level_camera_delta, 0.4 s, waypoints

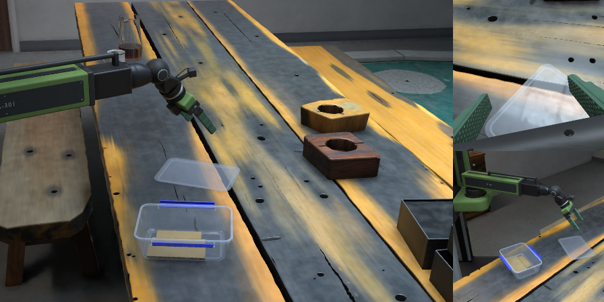R -54 785 1859, 48 78 40, 64 0 -77, 110. Camera 969, 2 43 90, 100 -4 0

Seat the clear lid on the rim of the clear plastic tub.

R500608500500500500500
